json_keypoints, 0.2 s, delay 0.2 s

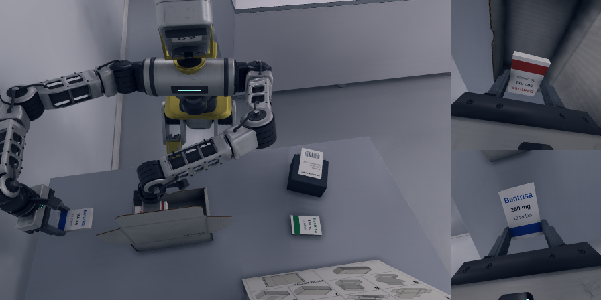R 496 -351 120, -3 21 -98, 99 14 0, 61. L 468 -103 113, 3 -20 -98, 99 14 0, 61. Base. Camera 787 101 887, -57 2 -82, 1 100 1
{"right": {"points": [500.0, -375.8, 237.8, 456.5, -356.7, 120.4, 536.5, -345.2, 120.5]}, "left": {"points": [465.2, -78.6, 230.1, 508.3, -97.5, 112.5, 428.2, -108.9, 112.8]}, "base": [0.0, 0.0, 0.000]}

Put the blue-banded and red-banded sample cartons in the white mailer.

{"right": {"points": [499.9, -375.8, 237.8, 457.6, -356.5, 120.5, 535.2, -345.3, 120.5]}, "left": {"points": [471.0, -77.0, 182.2, 513.0, -96.0, 64.7, 435.5, -107.2, 64.9]}}
